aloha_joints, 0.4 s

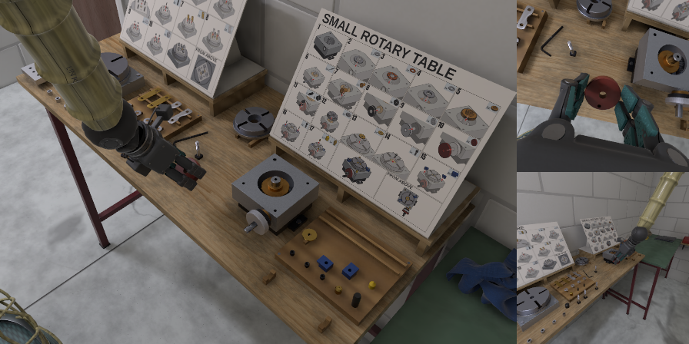R joints 154 26 -12 137 15 20 143, 598 -389 966, 53 -4 -85, -10 -99 -1, 56. Torso joints 655. Base. Camera 181 -946 1650, 53 45 -71, 65 -76 0
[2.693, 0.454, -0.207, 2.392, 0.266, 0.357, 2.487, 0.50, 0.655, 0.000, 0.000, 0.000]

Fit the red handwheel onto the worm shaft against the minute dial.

[2.782, 0.747, -0.340, 2.462, -0.057, 0.659, 2.441, 0.39, 0.656, 0.000, 0.000, 0.000]
